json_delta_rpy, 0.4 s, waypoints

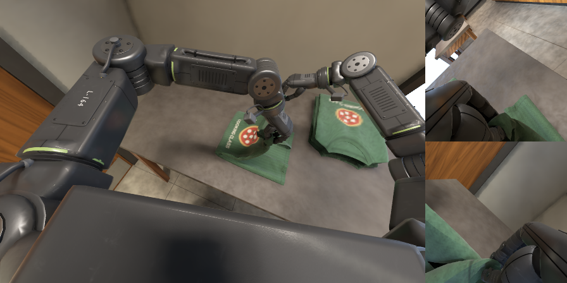R 570 -187 202, 6 25 -97, 24 93 26, 1, tips 16 32 104, 17 46 107, 6 46 107, -11 39 102, -23 39 92. L 373 -130 203, 2 9 -100, 26 96 9, 0, tips 11 -36 103, 14 -49 105, 3 -48 105, -11 -43 103, -24 -44 92. Base. Camera 121 9 585, 50 8 -86, 16 -99 0

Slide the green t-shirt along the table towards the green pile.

{"right": {"position": {"x": -8.0, "y": -28.9, "z": -37.9}, "rotation": {"roll": 2.9, "pitch": -0.8, "yaw": 0.0}, "grip": 0.00, "thumb": {"thumb_x": 1.0, "thumb_y": 25.8, "thumb_z": -12.6}, "index": {"index_x": -1.0, "index_y": -20.0, "index_z": -9.2}, "middle": {"middle_x": -1.3, "middle_y": -11.7, "middle_z": -6.3}, "ring": {"ring_x": 0.1, "ring_y": -0.2, "ring_z": -0.1}, "little": {"little_x": 0.1, "little_y": 0.0, "little_z": 0.0}}, "left": {"position": {"x": -12.5, "y": -31.2, "z": -36.0}, "rotation": {"roll": 1.3, "pitch": -0.5, "yaw": 0.1}, "thumb": {"thumb_x": 4.9, "thumb_y": -24.0, "thumb_z": -13.0}, "index": {"index_x": 2.6, "index_y": 17.0, "index_z": -6.9}, "middle": {"middle_x": 0.7, "middle_y": 7.1, "middle_z": -3.5}, "ring": {"ring_x": 0.2, "ring_y": 0.0, "ring_z": -0.4}, "little": {"little_x": 0.0, "little_y": 0.1, "little_z": 0.0}}}
